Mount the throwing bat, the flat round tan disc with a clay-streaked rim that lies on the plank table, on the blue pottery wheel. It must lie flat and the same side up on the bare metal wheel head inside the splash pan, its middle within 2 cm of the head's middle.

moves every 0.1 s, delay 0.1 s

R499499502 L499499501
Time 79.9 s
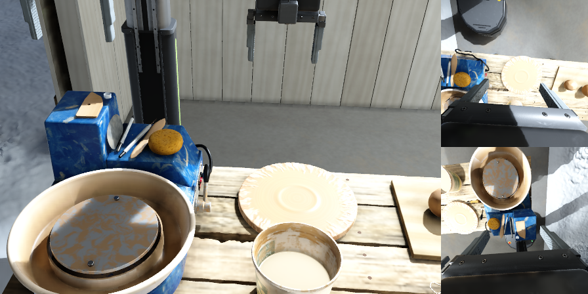C535 R437574429500600500400500507110e410545492 L526597459500600500600500494110e541569525

R496499499498501499500 L499501500498501500500
R493498493496502499500 L500505497496502500493
R486495485492503498500 L500510494493504499500
R480492477487504497500 L501514489488506498494
R476490474485505497500 L502516487486508498500
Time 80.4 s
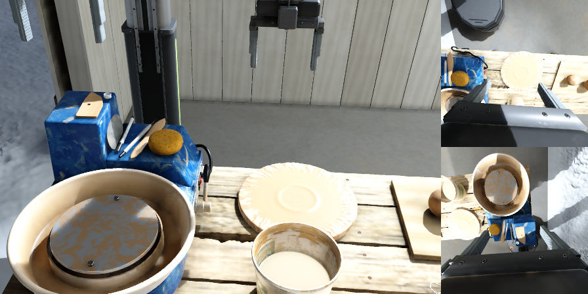C535 R433573423502600491401503510110e408546492 L526600456501600492599498489098e541570527

R474488474485505497500 L503516487485509497494
R478489479487504498500 L505515487485509496500
R484491486490503499500 L506514488485509495495
R491494493494502500500 L506512489485509494500
R496498498 L507510490485510493494
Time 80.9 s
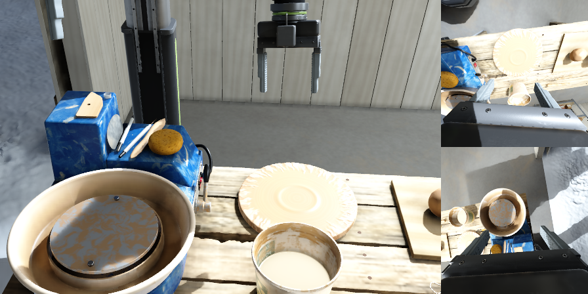C535 R422568411505595468402511516110e401549491 L529609448504593465596486474087e539574537

R498499501 L507509492486510492500
L506508493486509492495
L506507494486509492500
L506507494487510491494
L506507496487510491500
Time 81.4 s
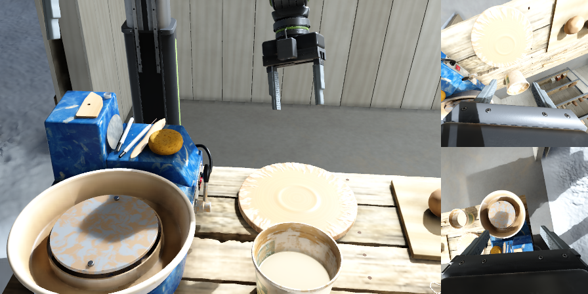C535 R422568411505594467402510516110e400550491 L533615443509580441586463463070e537577548

L507507498487509491495
L507506499488509490500
L506505500488509490494
L505506503488509489500
L505506505488509489495
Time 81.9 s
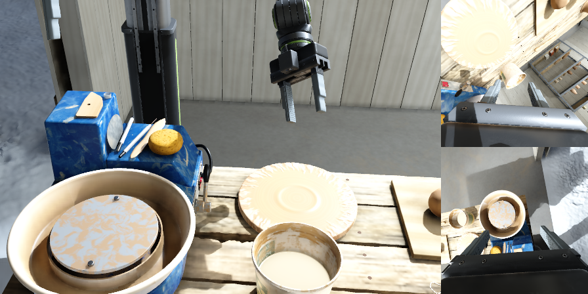C535 R422568411504594467402510516110e400550491 L537619442510562422569440460059e536578557

L505506507489508489500
L505507508489508489494
L504507510488509489500
L503506514488509489496
L502506517488508489500
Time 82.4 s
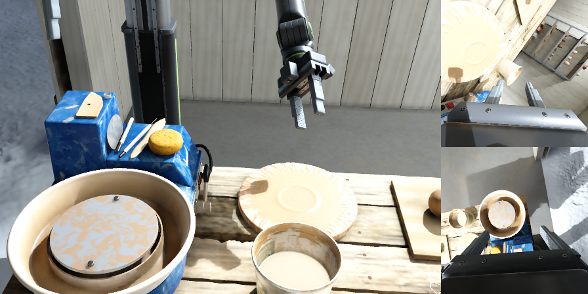C535 R422568411505594467402510516110e400550491 L540623446507542410547419466044e534578565

L503506519489507488500
L502505522489507488500
L500505525488508489500
L499505528488508488500
L499504531488507488500
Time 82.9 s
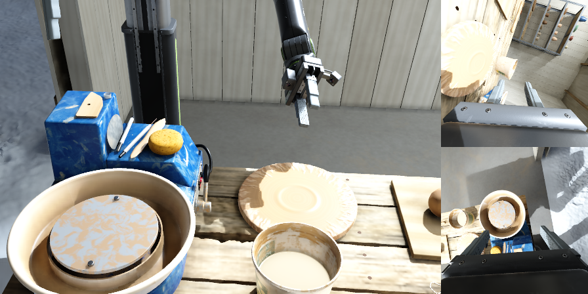C535 R422568411504594467402510516110e400550491 L542627458500521402523405480044e532578573

L499503533488506489500
L498502534488506490500
L498500530490505491500
L498499522493503494500
L498499512496502497500
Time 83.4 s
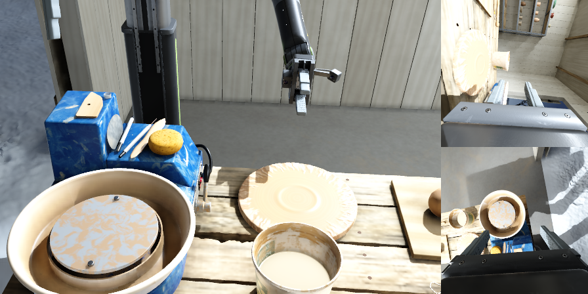C535 R422568411504594467402510516110e400550491 L541629475492502400502400498044e530577580

hold
hold
hold
hold
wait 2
R498499503 L499498502
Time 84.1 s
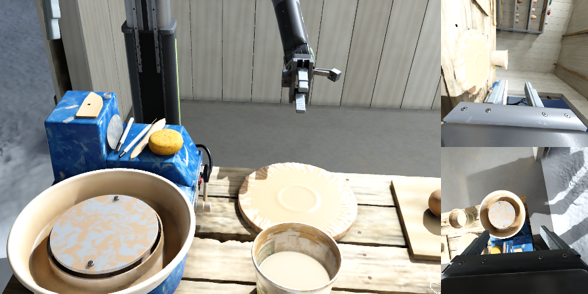C535 R422568411504594467402510516110e400549491 L541629476490500400500400500044e529577581

hold
hold
R499499502
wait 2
R499502502 L499502501
R499508502e499507498 L499508501e500509499
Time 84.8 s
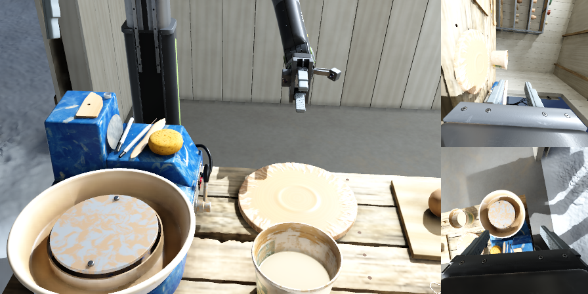C535 R422568411504594467402510516110e400550491 L541628477490500400500400500044e529577581

R499514501e499515498 L499514501e501517500
R498519501e499519498 L499519501e501521500
R499523501e499521500 L499523501e499522496
R499525501e499521501 L499525501e498523494
R499522501e499520500 L499521501e499521496
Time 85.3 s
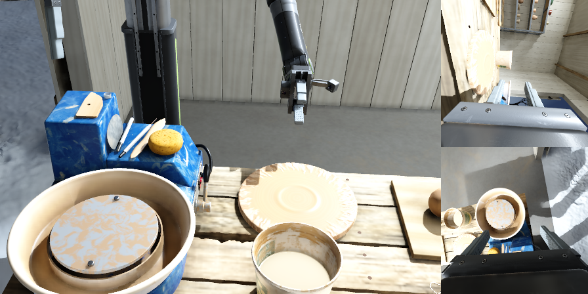C535 R422577411504594467402510516110e400559491 L541638477490500400500400500044e529586580

R499519502e499519499 L499519501e500520498
R499519502e499519499 L499519501e501520499
R499519502e499519498 L499519501e501520499
R499520501e499519499 L499520501e500521498
R499519501e499519498 L500519501e501520498
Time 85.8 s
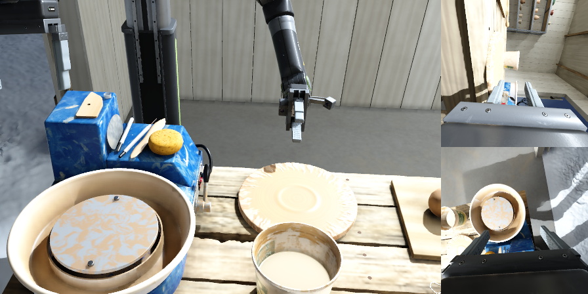C535 R422589411505594467402510516110e400570492 L540650477490500400500400500044e529598580

R499519501e499519499 L499518501e501520499
R499519502e499519499 L499519501e500520498
R499519502e499518499 L499519501e500520498
R499518501e499518498 L499518501e501520499
R499514501e499517497 L499514501e502519503
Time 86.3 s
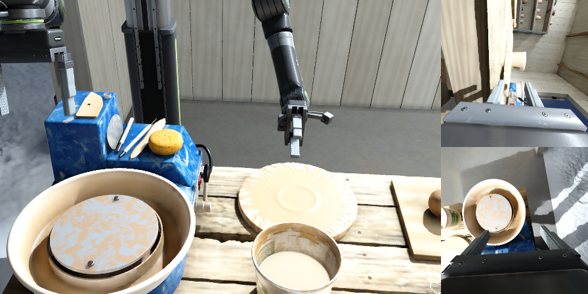C535 R422601411505594467402510516110e400582492 L541661477490500400500400500044e529609580

R499508502e499512497 L500508501e503513503
hold
hold
hold
hold
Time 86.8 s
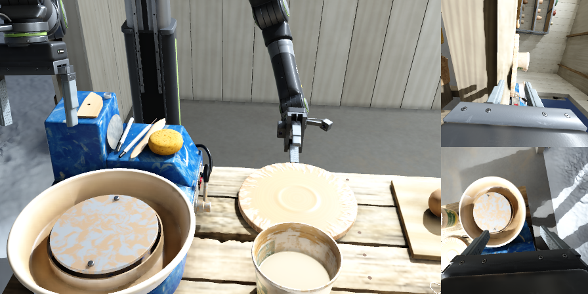C535 R422605411505594467402510516110e400587491 L541666477490500400500400500044e530614581

hold
R499500501 L498500494
L498500487
L497501480
L496500476
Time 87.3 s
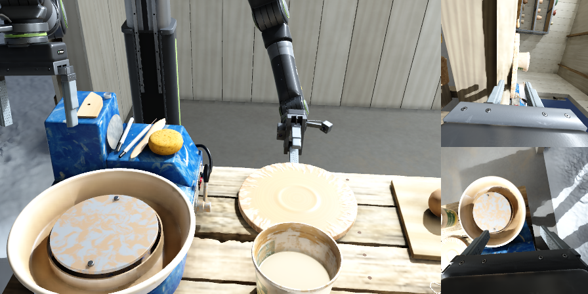C535 R422605411504594467402510516110e400587491 L540666474490500400500400500044e529615579

L497499481
L499500491
L499499497
hold
L499499501
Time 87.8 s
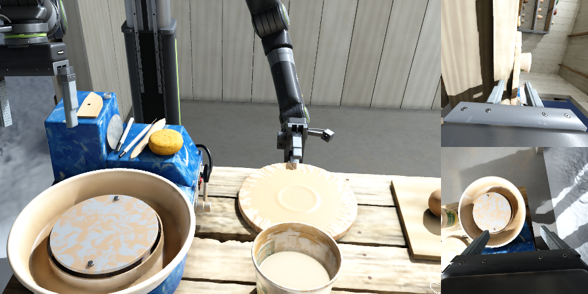C535 R422605411504594467402510516110e400587491 L540666465490500400500400500044e529617572

L499499501500500499460
L499499501500500499460
L499499501500500500460
hold
hold
hold
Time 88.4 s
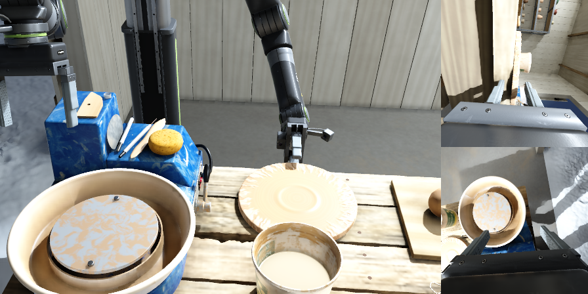C535 R422605411504594467402510516110e400587491 L540666465490500400500400500039e529617572

L500499501500500500469
hold
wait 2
L499499502
L500499505
L500499510
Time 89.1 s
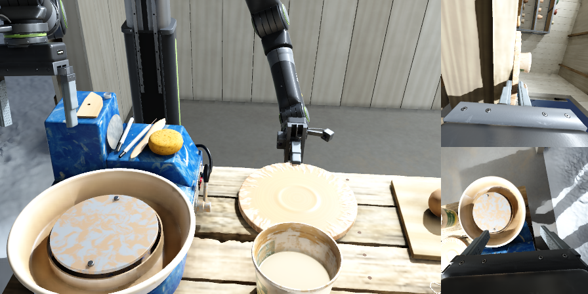C535 R422605411504594467402510516110e400587491 L540666465490500400500400500012e529617572

L500499513
L500499513500500500514
L500499509
hold
hold
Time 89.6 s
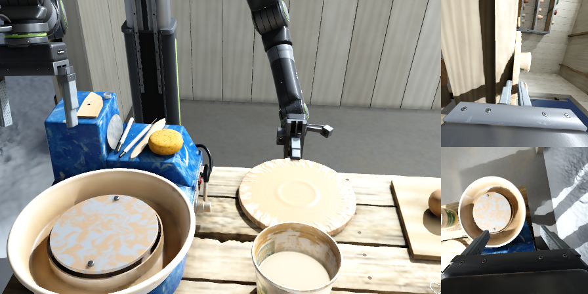C535 R422605411504594467402510516110e400587491 L540666470490501400500400499016e529616576

L499499499
L498499496
L498499493
L498499492
L498499493
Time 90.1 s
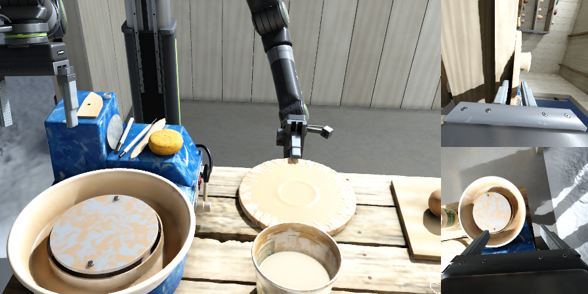C535 R422605411504594467402510516110e400587491 L540666468490500400500400500026e529616574

L499499496
hold
hold
L499498501500500500474
hold
hold
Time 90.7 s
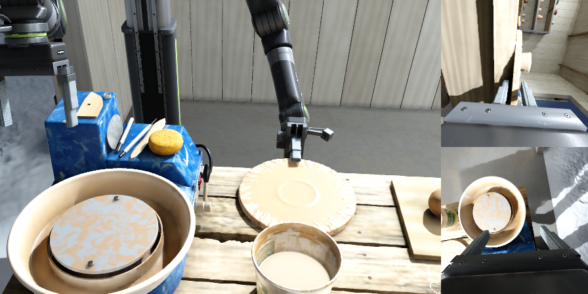C535 R422605411504594467402510516110e400587491 L539666466490500400500400500026e529617573

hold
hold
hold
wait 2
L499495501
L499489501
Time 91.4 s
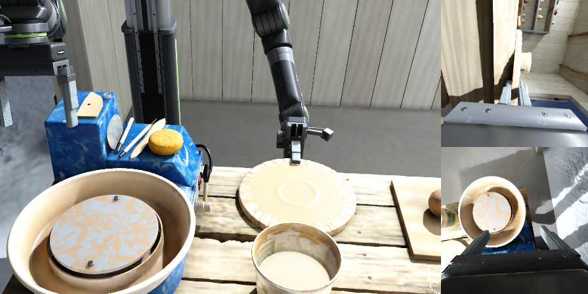C535 R422605411504594467402510516110e400587491 L539666466490500400500400500012e529617573

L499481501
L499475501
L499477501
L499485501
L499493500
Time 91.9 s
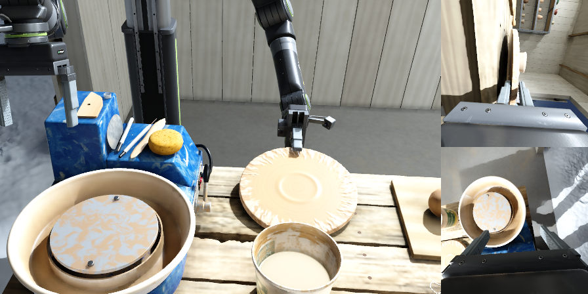C535 R422605411505594467402510516110e400587491 L539657466490501400500400499019e532614579

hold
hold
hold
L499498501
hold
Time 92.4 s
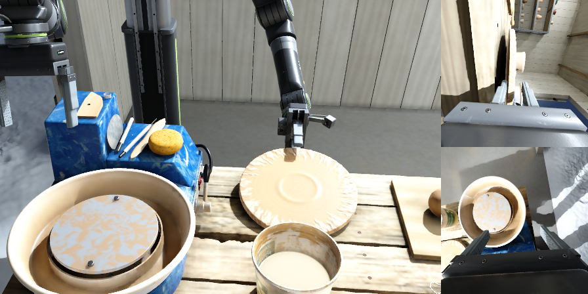C535 R422605411504594467402510516110e400587491 L539657466490501400500400499033e532613579

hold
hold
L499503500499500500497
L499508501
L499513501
